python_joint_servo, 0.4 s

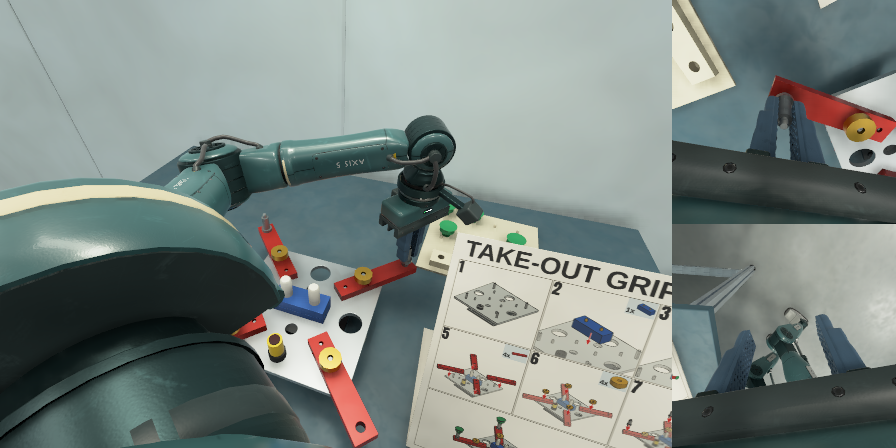R joints 98 97 -94 124 -89 93 -110, 310 -421 167, 0 0 -100, -68 -73 0, 60. L joints 58 57 -57 103 -105 99 -58, 452 304 106, 0 -1 -100, -99 13 0, 13. Torso joints 404. Base. Head 50 40. Camera 84 65 522, 49 59 -64, 76 -64 0
right.servo_j([1.709, 1.690, -1.643, 2.163, -1.552, 1.632, -1.922])
right.gripper.move(0.060)
left.servo_j([1.016, 0.992, -0.992, 1.791, -1.831, 1.727, -1.009])
left.gripper.move(0.013)
torso.move(0.404)
base.move(0.000, 0.000, 0.000)
head.move(0.871, 0.699)

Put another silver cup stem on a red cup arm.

left.servo_j([0.999, 0.995, -0.998, 1.789, -1.843, 1.707, -1.013])
left.gripper.move(0.000)
